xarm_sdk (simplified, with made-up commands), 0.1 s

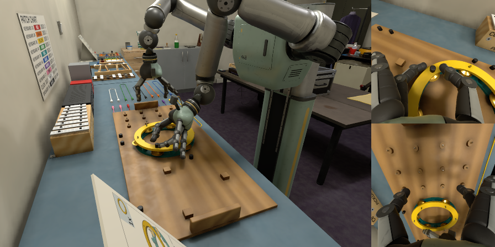R 506 -193 937, 0 0 -100, -100 9 0, 100, tips 0 -60 145, 23 100 131, 0 58 147, -23 103 129. L 583 97 883, 84 21 -50, 26 -97 3, 26, tips 0 22 145, 23 -98 133, 0 -21 147, -23 -101 131. Base. Camera 769 685 1239, -39 -81 -43, -90 44 0
right.set_servo_cartesian([505.9, -192.5, 937.5, 180.0, 0.1, -95.0])
right.set_gripper_position(673)
right.move_thumb(0.0, -59.6, 145.1)
right.move_index(23.0, 100.4, 131.2)
right.move_middle(0.0, 57.9, 146.7)
right.move_ring(-23.0, 102.8, 128.9)
left.set_servo_cartesian([582.6, 96.8, 883.4, 176.8, -60.1, 17.7])
left.set_gripper_position(173)
left.move_thumb(0.0, 22.3, 144.7)
left.move_index(23.0, -97.9, 133.3)
left.move_middle(0.0, -21.1, 146.6)
left.move_ring(-23.0, -100.9, 130.8)
base.move(0.0, 0.0, 0.0)

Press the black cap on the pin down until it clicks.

right.set_servo_cartesian([505.9, -192.4, 937.5, 180.0, 0.0, -95.0])
right.set_gripper_position(678)
right.move_thumb(0.0, -60.0, 145.1)
right.move_index(23.0, 103.4, 128.2)
right.move_middle(0.0, 58.3, 146.7)
right.move_ring(-23.0, 102.7, 129.0)
left.set_servo_cartesian([582.7, 96.8, 883.9, 176.9, -60.1, 17.6])
left.set_gripper_position(177)
left.move_thumb(0.0, 22.4, 144.7)
left.move_index(23.0, -102.1, 129.2)
left.move_middle(0.0, -21.2, 146.6)
left.move_ring(-23.0, -103.1, 128.6)
